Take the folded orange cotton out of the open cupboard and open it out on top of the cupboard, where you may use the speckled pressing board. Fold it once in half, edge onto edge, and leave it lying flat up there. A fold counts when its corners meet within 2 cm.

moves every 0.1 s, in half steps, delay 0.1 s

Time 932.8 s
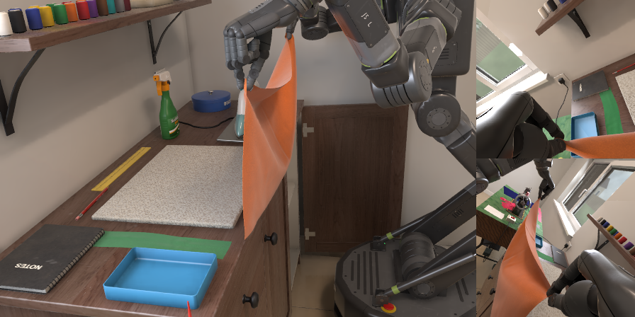C522 R531542569484595474451469419000t511543625i518551626m506545563r490543556l478541551e563546667 L500542435483598497597517515000t513462625i517451625m506455563r490458556l478458551e575553468

R499548502e487556493 L499546502e496548499
R499558502e489564493 L499556502e498558501
R501552502e489560495 L501552504501500498500e496554501
R501546502499500498500e487554495 L501546502e494550498
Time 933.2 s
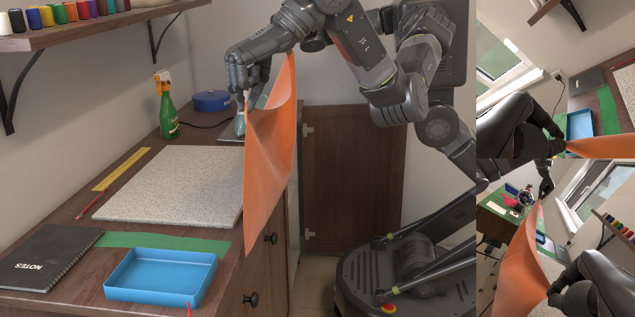C522 R531551569484595474451469419000t511543625i518551626m506545563r490543556l478541551e561557666 L499551435483599497597517515000t513462625i517451625m506455563r490458556l478458551e574563469

R501542502e483552494 L501542502e494548498
R501544502e481552493 L501544502e494550498
R502544501e481552493 L501542502e492550500
R502546501e481554493 L504542501e492552500
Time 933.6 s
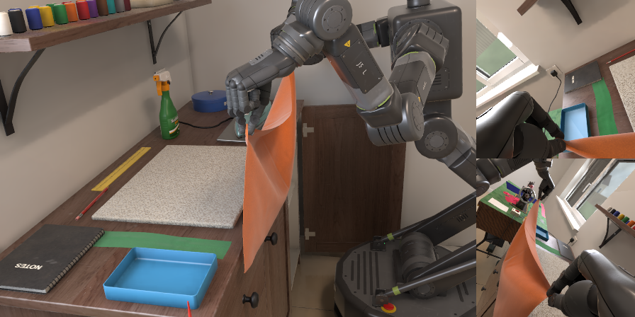C522 R530562569485595473450469419000t511543625i518551626m506545563r490543556l478541551e558568666 L499562435484599497598516515000t513462625i517451625m506455563r490458556l478458551e573573469

R501544502e479552493 L503542503e492550500
R503544503e479554493 L503544503e492552500
R503544503e479554493 L501544502e490552499
R504540501e478550490 L502540501e490550499
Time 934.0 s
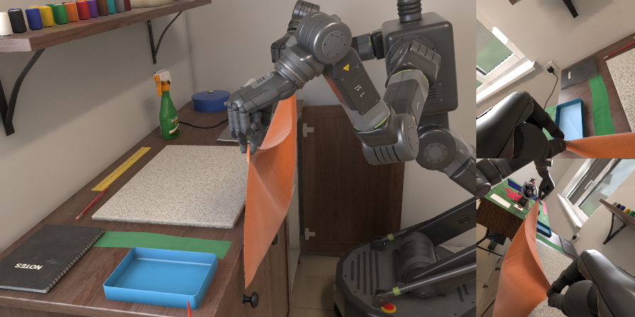C522 R530570569485595473450469419000t511543625i518551626m506545563r490543556l478541551e554578665 L499570436484599497598516515000t513462625i517451625m506455563r490458556l478458551e572583469

R504540501e476548490 L504538501e488550499
R506538500e474548489 L506536502e488550499
R504530501501500502500e472542487 L506528502e488544497
R506514502e479526486 L506514500499500502500e493528496
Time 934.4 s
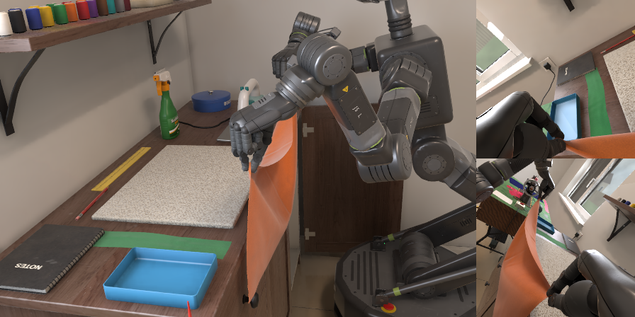C522 R531579569485595473450469419000t511543625i518551626m506545563r490543556l478541551e550589664 L499579436484599497598516515000t513462625i517451625m506455563r490458556l478458551e569594469

L506500500
R506494502499500502500
R506498502
hold
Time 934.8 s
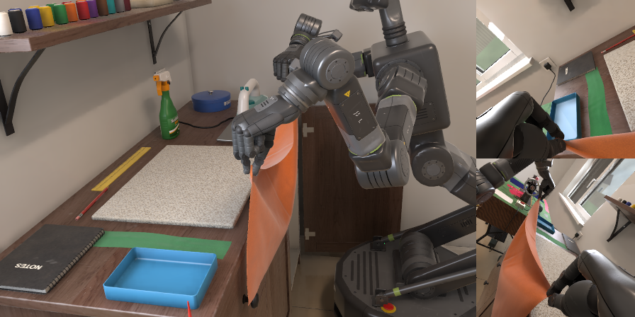C522 R531580569484595474451469419000t511543625i518551626m506545563r490543556l478541551e547591662 L500580435483598497597518515000t513462625i517451625m506455563r490458556l478458551e568597468

hold
hold
hold
R503498505e498494506 L504496501
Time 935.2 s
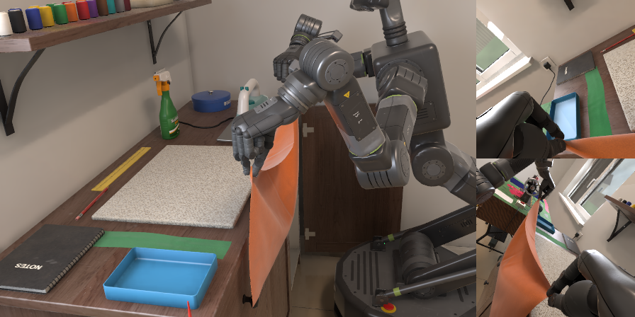C522 R531581569484595474451469419000t511543625i518551626m506545563r490543556l478541551e547592663 L499581435483599497597517515000t513462625i517451625m506455563r490458556l478458551e568597468

R504498509e500488515 L502496499
R505498514e501484521 L501496496
R505498514e501484521 L501498496
L503498497
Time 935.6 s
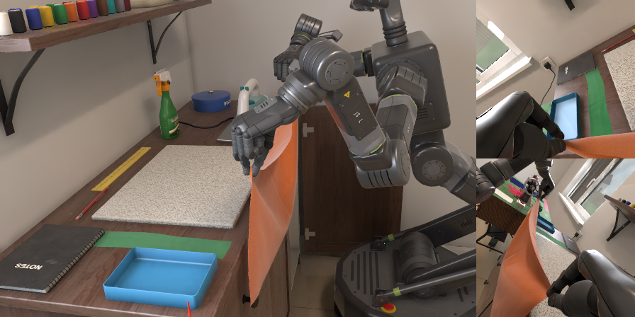C522 R531581570484595474451469419000t511543625i518551626m506545563r490543556l478541551e547590665 L499580435483599497597517515000t513462625i517451625m506455563r490458556l478458551e568596468

R503498505 L501498496
L501496496
L501498496
L503496497
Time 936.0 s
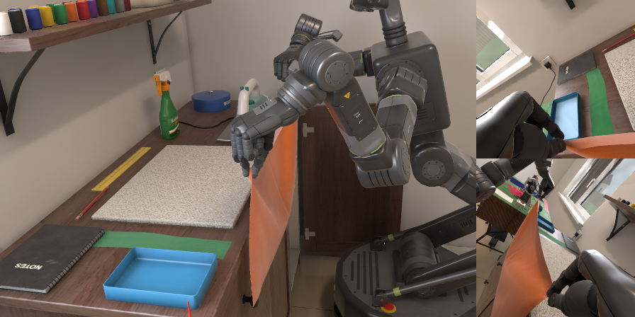C522 R532581571484595474451469419000t511543625i518551626m506545563r490543556l478541551e547589667 L499581434483599497597517515000t513462625i517451625m506455563r490458556l478458551e569596468

L501498496
L501496496
L501498496
L501496496
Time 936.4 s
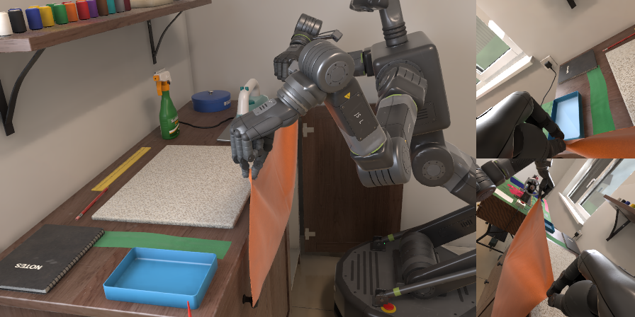C522 R532581571484595474451469419000t511543625i518551626m506545563r490543556l478541551e547589667 L499581432483599497597517515000t513462625i517451625m506455563r490458556l478458551e569595467

L501498496
hold
L501498498
L501496496
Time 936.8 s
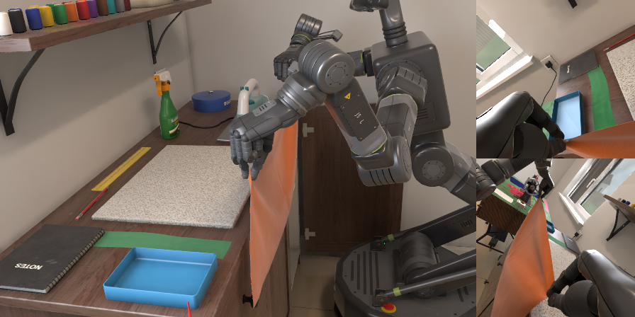C522 R532581571484595474451469419000t511543625i518551626m506545563r490543556l478541551e547589667 L499581432483599497597517515000t513462625i517451625m506455563r490458556l478458551e569595467

L501496496
L501496496
L501498496
L502498494
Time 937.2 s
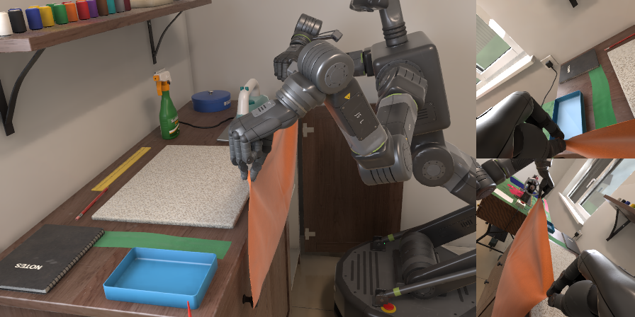C522 R532581571484595474451469419000t511543625i518551626m506545563r490543556l478541551e547589667 L498581431483599497597517515000t514462625i517451625m506455563r490458556l478458551e569594467

L503496503
L503496505
hold
hold
